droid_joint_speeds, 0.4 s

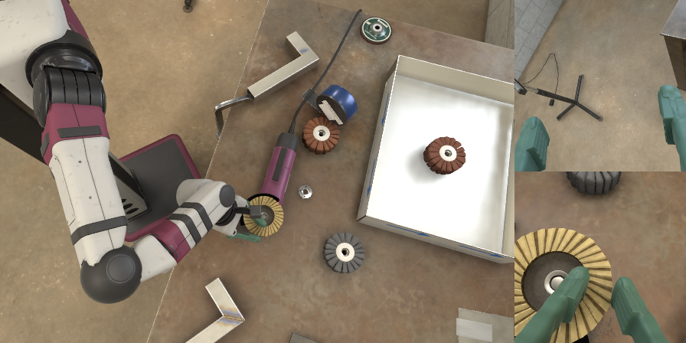R joints -37 83 123 -157 58 102, 258 -499 111, 42 -46 -78, -79 -61 -6, 23. L joints 49 126 141 -77 81 48, 303 299 481, 71 26 -66, 3 -94 -34, 100. Torso joints 864. Camera 181 -614 1000, 16 26 -95, 88 -48 2

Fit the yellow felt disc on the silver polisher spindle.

[0.08, -0.20, -0.04, -0.06, 0.10, -0.18, 1.00, -0.01, 0.01, 0.00, 0.00, -0.01, 0.00, 0.00, 0.000]
